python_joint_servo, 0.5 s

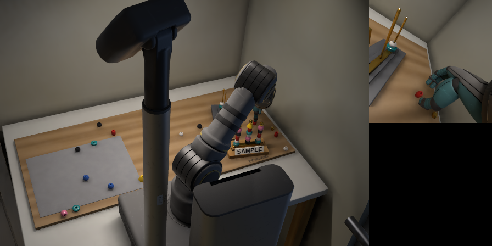R joints 77 36 26 105 -20 6 -2, 381 -387 57, 0 0 -100, 78 -63 0, 33, tips 12 17 104, 20 62 105, 5 62 105. Torso joints 583. Base. Camera -686 390 1160, 67 -31 -67, -38 -92 5
arm.servo_j([1.339, 0.628, 0.450, 1.839, -0.345, 0.112, -0.043])
arm.gripper.move(0.033)
arm.move_thumb(0.012, 0.017, 0.104)
arm.move_index(0.020, 0.062, 0.105)
arm.move_middle(0.005, 0.062, 0.105)
torso.move(0.583)
base.move(0.000, 0.000, 0.000)

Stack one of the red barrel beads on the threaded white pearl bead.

arm.servo_j([1.308, 0.669, 0.413, 1.835, -0.353, 0.073, -0.040])
arm.gripper.move(0.017)
arm.move_thumb(0.012, 0.026, 0.104)
arm.move_index(0.020, 0.053, 0.105)
arm.move_middle(0.005, 0.053, 0.105)
